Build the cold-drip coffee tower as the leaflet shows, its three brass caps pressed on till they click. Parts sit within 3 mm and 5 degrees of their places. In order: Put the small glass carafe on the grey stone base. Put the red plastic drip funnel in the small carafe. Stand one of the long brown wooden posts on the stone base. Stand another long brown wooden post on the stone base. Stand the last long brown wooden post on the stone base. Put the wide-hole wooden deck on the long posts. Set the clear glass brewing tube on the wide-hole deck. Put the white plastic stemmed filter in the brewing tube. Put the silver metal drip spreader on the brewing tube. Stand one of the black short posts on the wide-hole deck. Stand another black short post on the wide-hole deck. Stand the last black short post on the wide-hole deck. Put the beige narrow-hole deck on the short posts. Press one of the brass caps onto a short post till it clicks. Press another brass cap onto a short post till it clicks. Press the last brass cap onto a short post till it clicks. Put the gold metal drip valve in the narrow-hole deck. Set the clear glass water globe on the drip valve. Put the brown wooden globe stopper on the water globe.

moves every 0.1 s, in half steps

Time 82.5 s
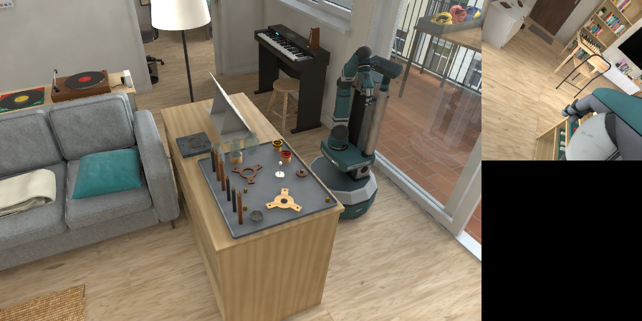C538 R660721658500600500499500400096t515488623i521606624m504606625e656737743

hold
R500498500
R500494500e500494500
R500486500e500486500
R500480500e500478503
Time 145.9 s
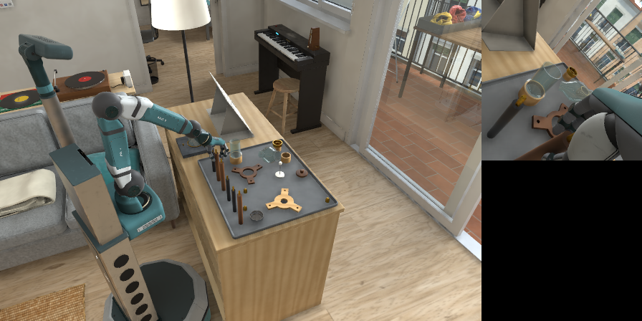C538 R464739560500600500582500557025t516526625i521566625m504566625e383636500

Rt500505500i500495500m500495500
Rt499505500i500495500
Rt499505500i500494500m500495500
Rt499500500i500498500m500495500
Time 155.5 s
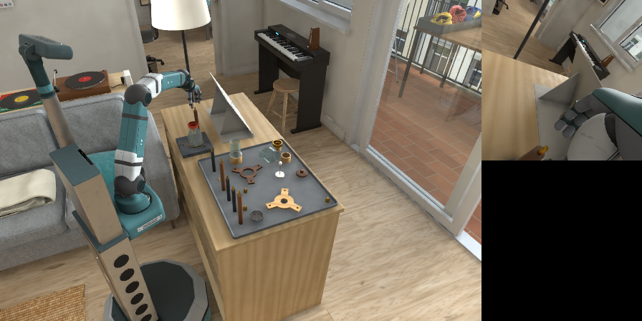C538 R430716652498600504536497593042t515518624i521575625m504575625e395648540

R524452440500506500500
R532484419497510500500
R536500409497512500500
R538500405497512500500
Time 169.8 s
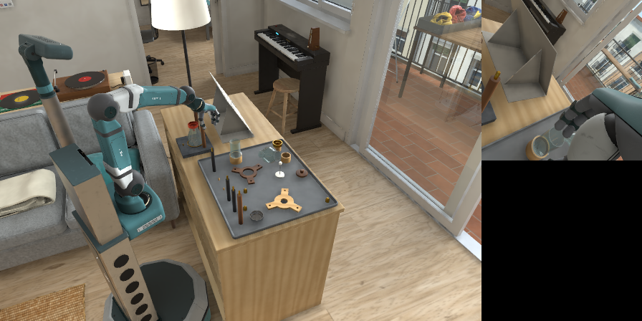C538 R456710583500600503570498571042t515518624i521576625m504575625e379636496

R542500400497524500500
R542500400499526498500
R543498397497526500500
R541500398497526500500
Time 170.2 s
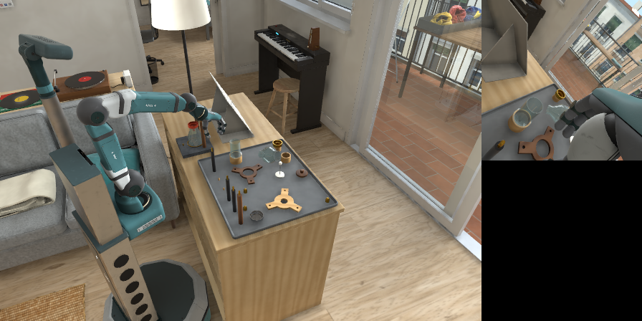C538 R463710563501600502582498558042t515518624i521576625m504575625e372637492

R541500398497528500500
R540502397498528501500
R540500397498528501500
R538500398497528500500
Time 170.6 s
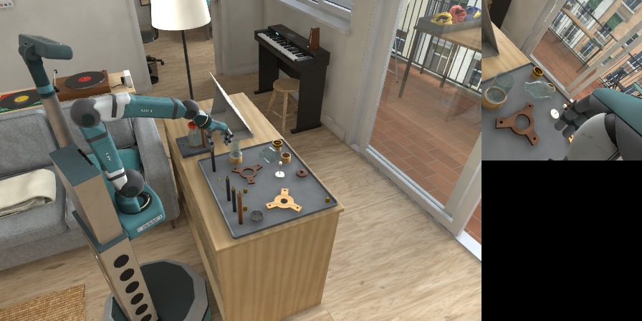C538 R470710544500600502591499541042t515518624i521576625m504575625e367637492

R537502396497528500500
R540504397497530500500
R543502397498530501500
R544502399498528501500
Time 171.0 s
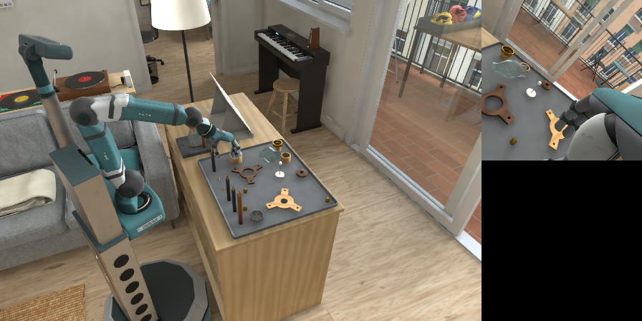C538 R477710525500600501598500521042t515518624i521576625m504575625e366637495

R540500397497528500500
R539500395499528498500
R538500393497528500500
R539506395497526500500
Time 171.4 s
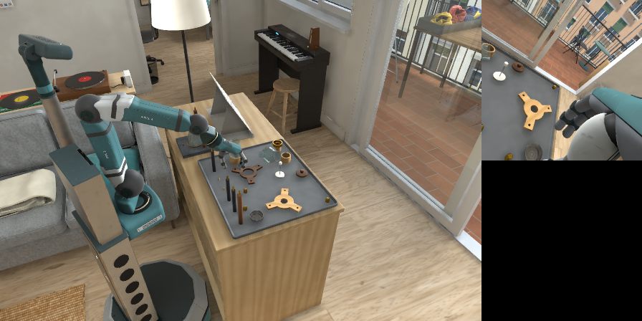C538 R485710505500600501600500502042t515518624i521576625m504575625e370637498

R538518400497524500500
R529550423497518500500
R519580450498510501500
R508594473
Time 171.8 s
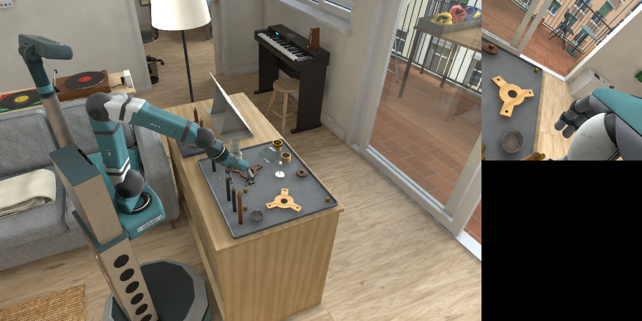C538 R491719490499600500599501489042t515518624i521576625m504575625e379636498

R502588486
R501576494499500498500
R500564500
R500548500
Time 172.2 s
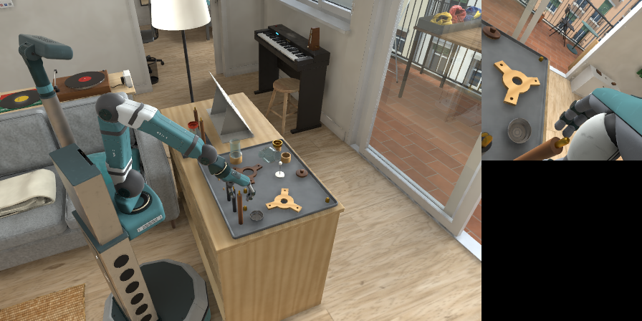C538 R491735489500600500599500489042t515518624i521576625m504575625e387636497

R498532501
hold
R500504500
R500500500
hold
Rt500506500i500495500m500495500
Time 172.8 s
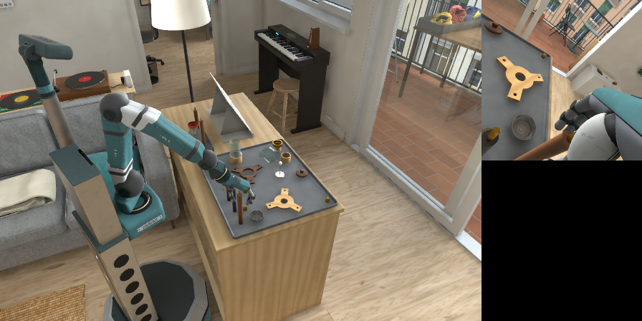C538 R491739489500600500599500489042t515518624i521576625m504575625e390636497

hold
Ri500495500m500495500
Rt500504500i500495500m500495500
Rt500503500i500495500m500495500
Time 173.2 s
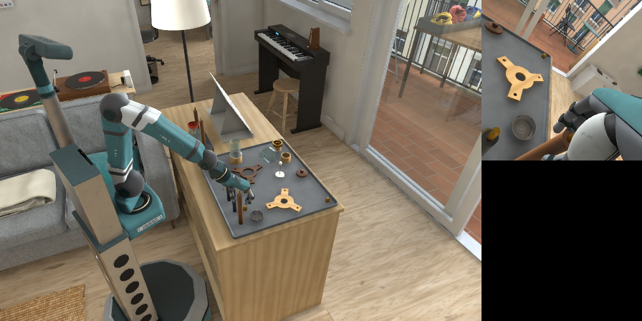C538 R491739489500600500599500489031t515524624i521570625m504570625e390636497

Rt500503500i500495500m500495500
Rt500504500i500494500m500495500
Rt500504500i500495500m500495500
Rt500504500i500494500m500495500
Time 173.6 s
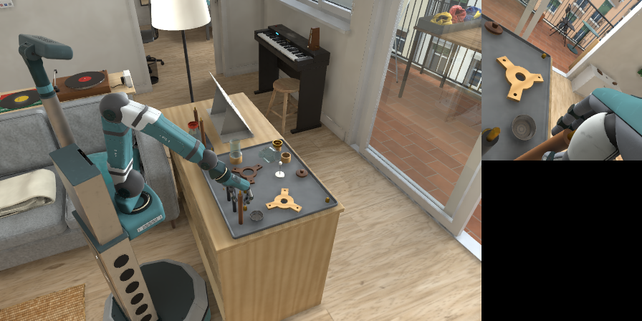C538 R491739489500600500599500489020t515528624i521563626m504563625e390636497

Rt500504500i500494500m500495500
Rt500501500i500494500m500495500
Rt500499500i500500499m500495500
Rm500495500
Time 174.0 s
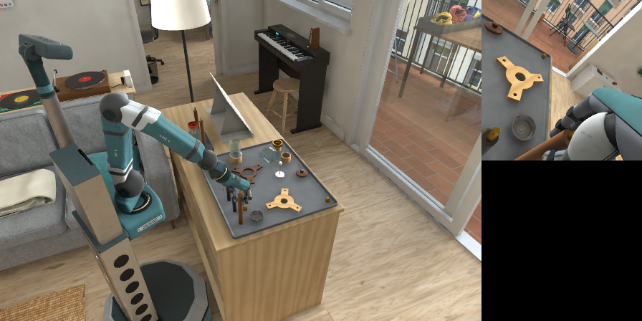C538 R491739489500600500599500489015t515528625i521559626m504557625e390636497

Rm500495500
Rm500495500
Rt500506499i500498500m500499499
Rt500510498i499495499m500499499
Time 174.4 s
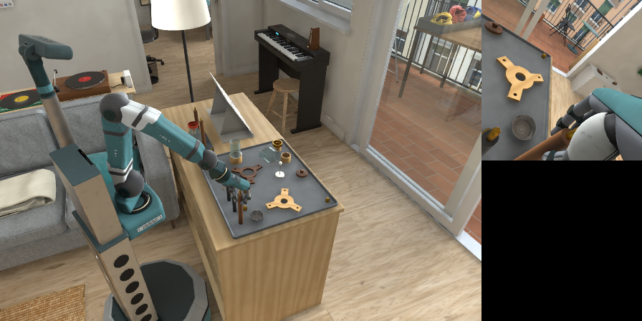C538 R491739489500600500599500489014t515528625i521561625m504553626e390636497

R500498500t500510498
R500488500t501510498i499493498m500498499
R498474501t501511497i500492497m500497498
R498456501i500491497
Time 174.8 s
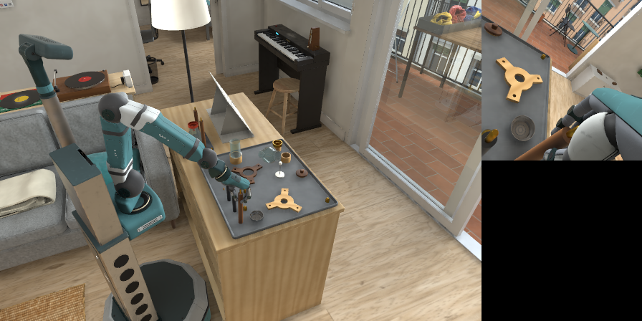C538 R491737489500600500599500489011t515531624i521561625m504553625e388636497

R499442498t501513497i500489497m501495498
R499428498m501496499
R497416500
R500408500
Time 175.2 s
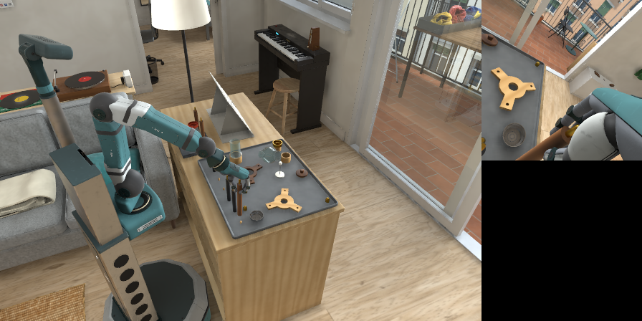C538 R490723489500600500599500489009t515531625i522560626m505552625e380636498

R503404500t502514496i498489496m500498499
R504404499i498488496
R502404503
R497414524500494500500t502515495
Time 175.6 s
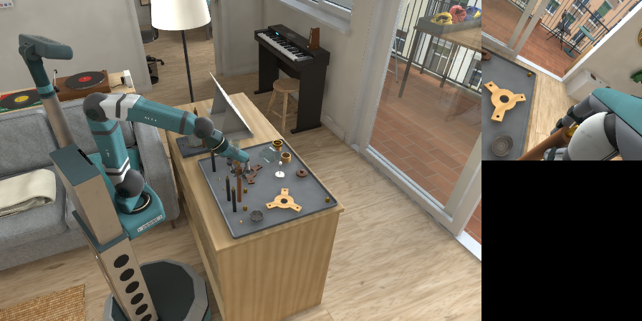C538 R491703489500600500599500489009t515531625i521560626m504551625e375636499

R493430549500488500500i499487495
R487458575500480500500
R484484592500476500500t502517494i499485494
R484498599500474500500t502518494m500497499
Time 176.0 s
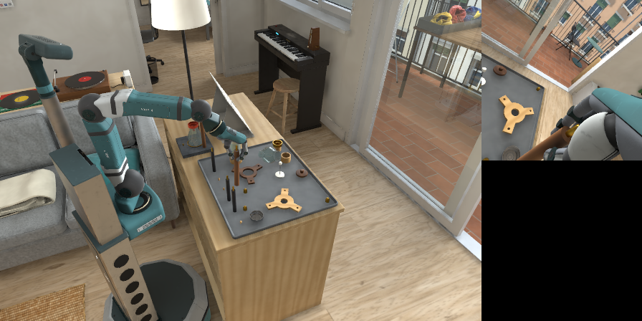C538 R489693502500600499600500501009t515532624i521560626m504551625e371637498

R486500602501474502500
R483500605501474502500
R480502607503474500500
R472500607502472499500
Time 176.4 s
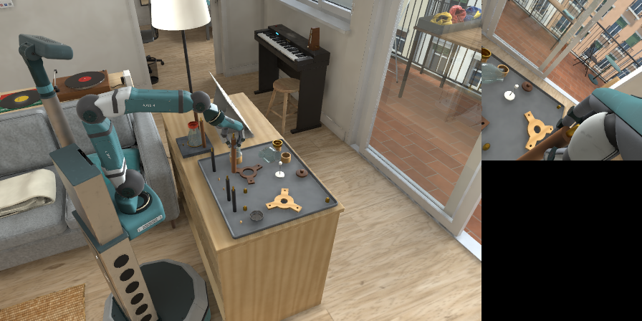C538 R485693522500600499598500520009t515532624i520560626m504551625e371637496

R466500604502472499500
R459502602501472502500
R453502601501474502500
R451502598503474500500
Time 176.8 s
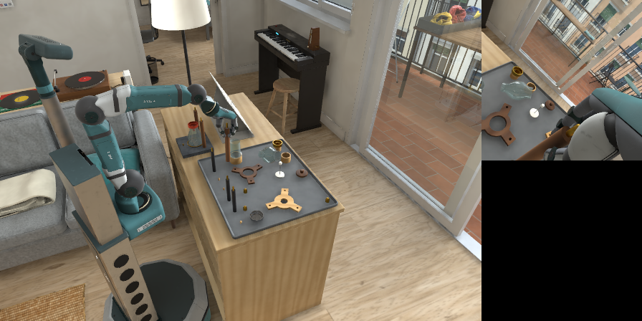C538 R478693541500600499592500539009t515532624i520560626m504551625e371637494

R450502596503474500500i500485494m500499499
R447502595501472502500
R447502595501472502500
R445502597503472500500
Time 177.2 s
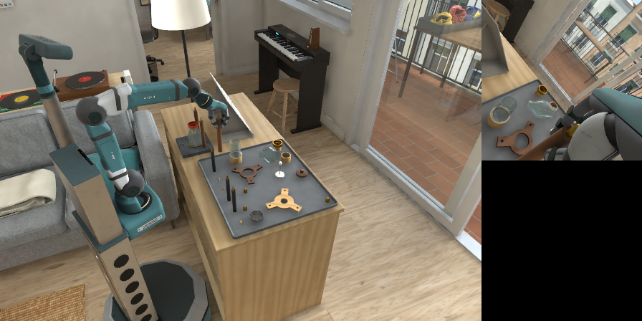C538 R468693560500600499583500555009t515532624i522560626m504551624e372637492

R444502595503474500500
R442504592501474502500
R441504590501474502500
R437504588502474499500
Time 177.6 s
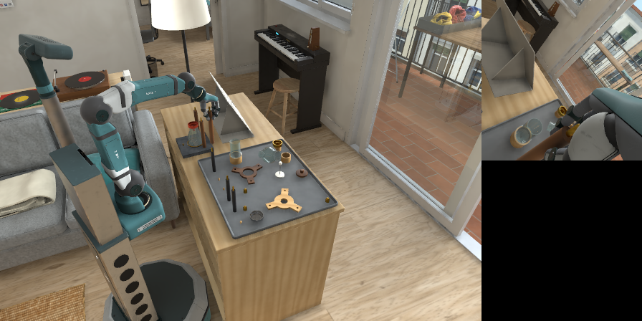C538 R458693577500600499572501570009t515532624i522560625m504551624e376636493

R433502586502474499500
R431502582501474502500
R427502580501476502500
R426502579501476502500
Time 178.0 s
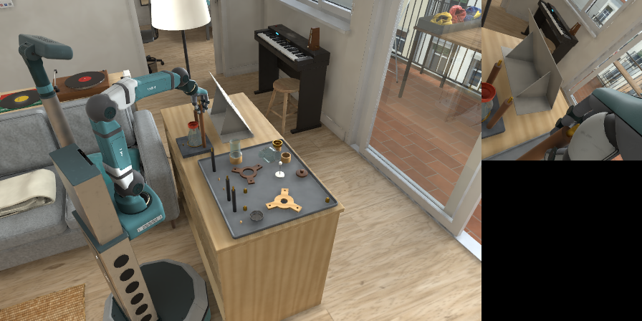C538 R445693593500600499558501582008t514532624i522560625m504551624e379636496

R426500579503476500500
R427500580503476500500
R428500579501478502500t504517494i498484494m500499500
R426498579501478502500
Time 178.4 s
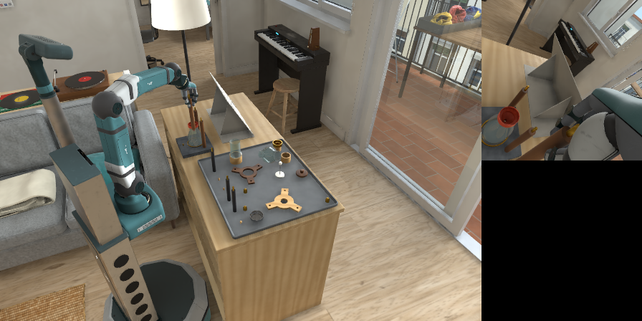C538 R431693609500600499544500590008t515532624i522560625m504552625e383636502

R427498580501478502500
R426502579501480502500
R427512578501482502500
R437538563503484500500
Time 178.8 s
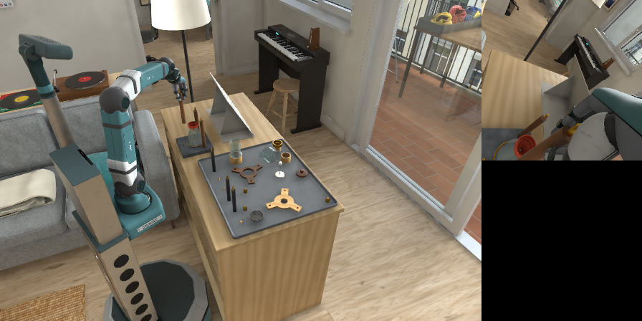C538 R418693624500600499530501595008t516532624i520560626m504551625e385637512

R451564549503488500500
R471586528
R486598512
R496596501
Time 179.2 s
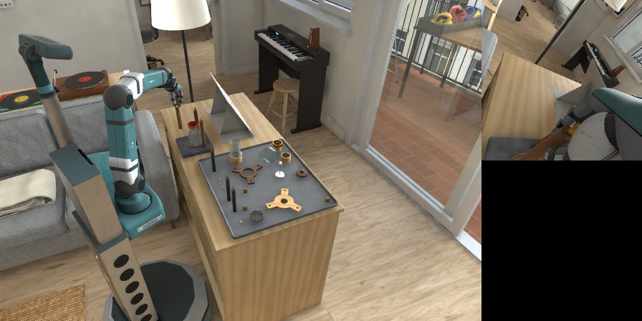C538 R411709631500600500525500597008t516532624i520560626m504551625e386639518

R496586498500500500500
R496570498t502514496i500485494m500501501
R499556498t502511497i500487495m500502501
R500540500
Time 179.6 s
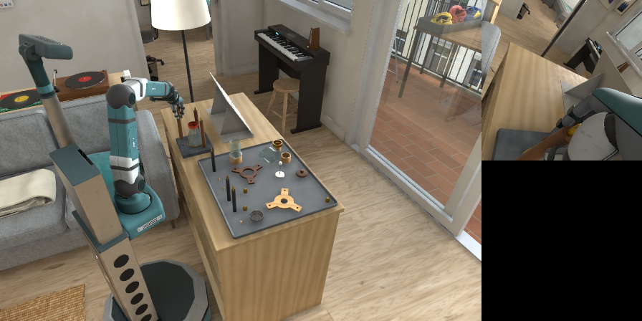C538 R411724631500600500525500597009t515532624i521560626m504552625e387640522

R502528499m500501500
R500516500
hold
hold
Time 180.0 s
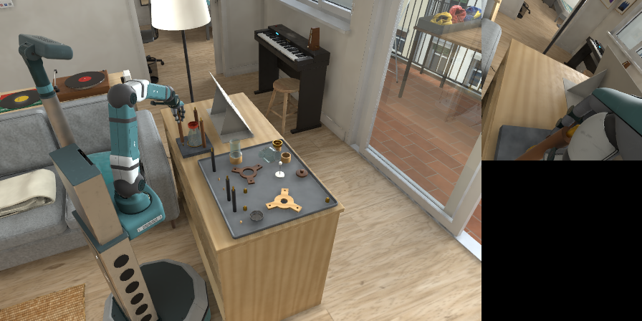C538 R411728631500600500525500597010t515531624i521560625m504553625e387640523

hold
R502502499502500499500
R503506498503502500500
R502510496
R502510496503502500500
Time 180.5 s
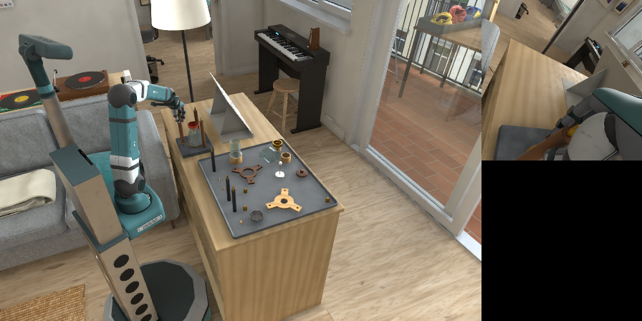C538 R411730630500600501526499597010t515531624i521560625m504553625e387640523

R502510496504502499500
R503508498506504501500
hold
R502502499
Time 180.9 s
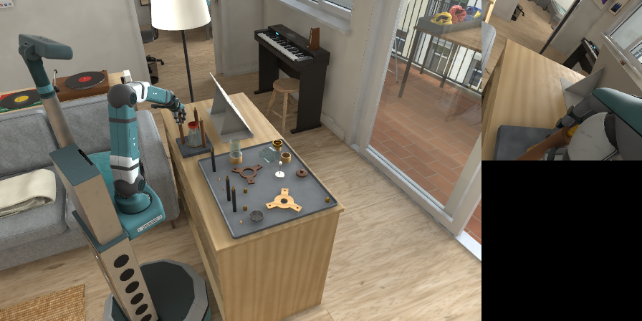C538 R412731630499600504528496596010t515531624i521560625m504553625e387640523

hold
hold
R499502498
R498504497
R498506497
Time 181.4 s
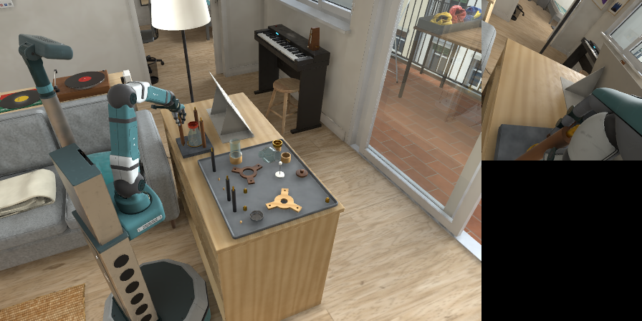C538 R412732630499600504528496596010t515531624i521560625m504553625e387640523

R499506498
R500508500
R500510500
R500510500
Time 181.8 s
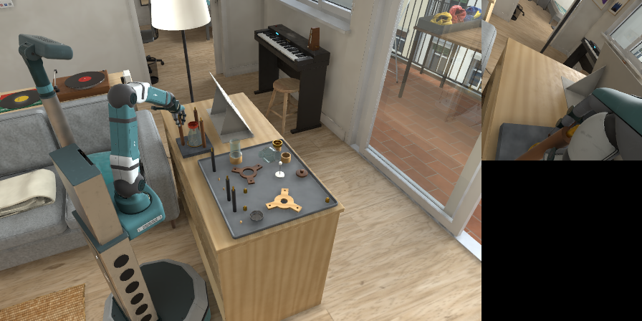C538 R411734630499600504528496596010t515531624i521560625m504553625e388640523

R499508498
R499508498
R499508498
hold
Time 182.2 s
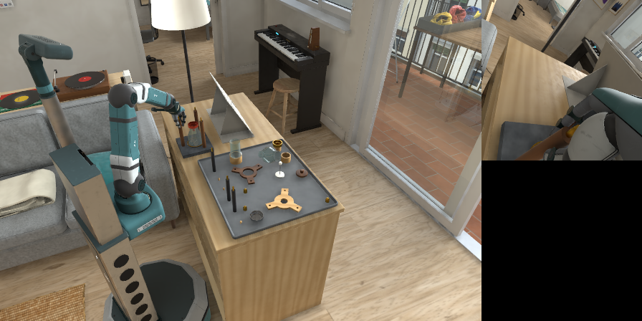C538 R411735629499600504528496596010t515531624i521560625m504553625e388640524

hold
Rt501510498i499491497m500499500
Rt500503499i500497499m500499500
Rt500499500i500501500m500501500
Rt500497500i500503500m500504500
Rt500495500i500505500m500506500
Rt501484500i500517500m500520500
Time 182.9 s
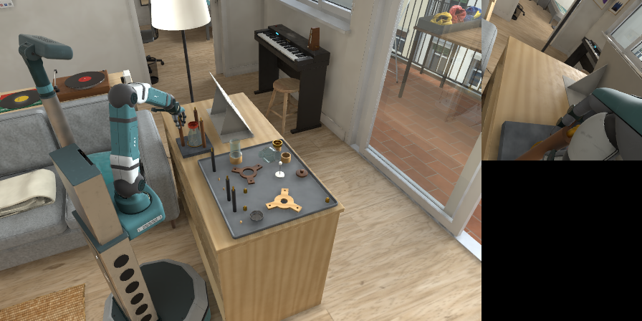C538 R411736629499600504528496596016t515528625i521563625m504556625e388640524

Rt500488500i500514500m500516500
Rt500493500i500509500m500514500
Rm500507500
Rt500501500
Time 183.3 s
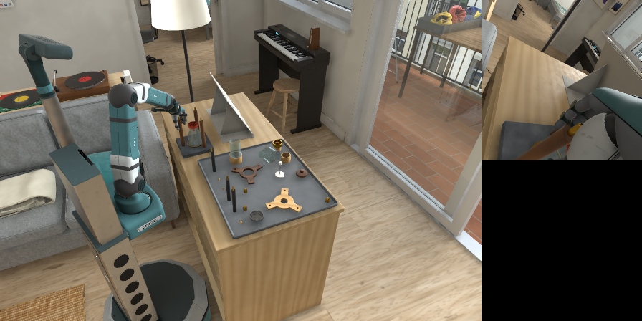C538 R411736629499600504528496596042t515517625i521576626m504573626e388640524

hold
hold
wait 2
R500490500
R500476500
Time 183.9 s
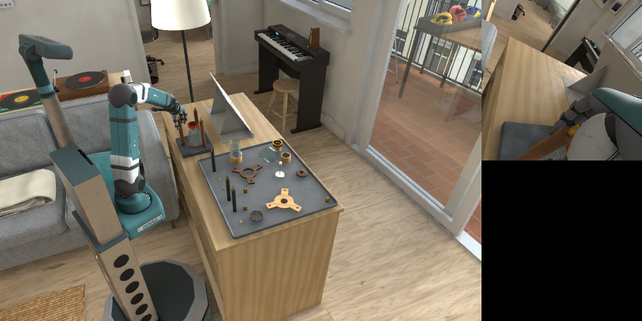C538 R411734629499600504528496596043t515518625i521576626m504575626e388640524

R502460499
R502448499
R500432500
R499424498
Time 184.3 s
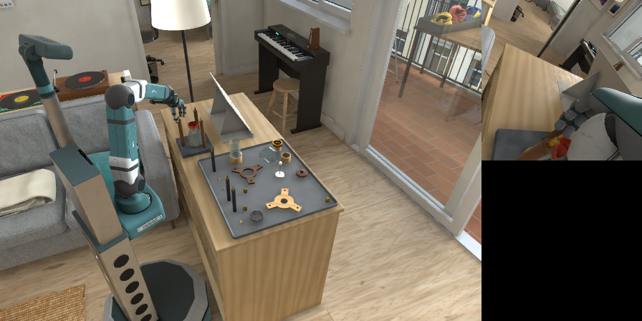C538 R411723629499600504528496596043t515518625i521576626m504575626e386639519

R505416494
R516420484500504500500
R539446465500510500500
R559476449499514498500
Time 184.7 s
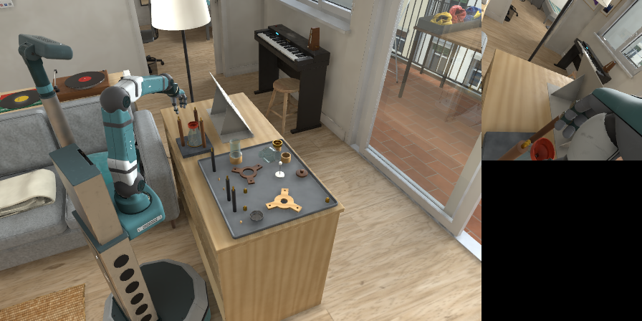C538 R416709624500600504532496595042t515518625i521576626m504575626e385637512

R573496440499518498500
R575502436499520498500t500501500i500499500m500499500
R576504435499520498500
R577502436500520497500t500502500
